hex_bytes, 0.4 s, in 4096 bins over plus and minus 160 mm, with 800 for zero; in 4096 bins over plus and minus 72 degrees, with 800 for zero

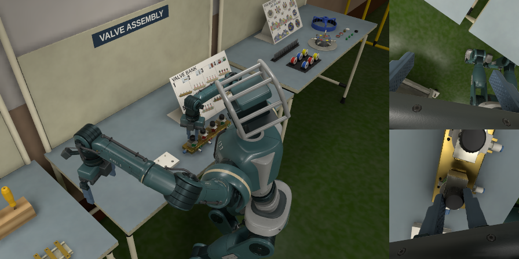R -10 1146 1252, 0 100 0, 97 0 -25, 27. L -294 850 699, 0 100 0, 38 0 92, 110. Base. Camera 2039, 0 66 75, 100 0 0

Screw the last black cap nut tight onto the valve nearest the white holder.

7F87FE7F87FF7FC41DA5F800800800800800800000800800800
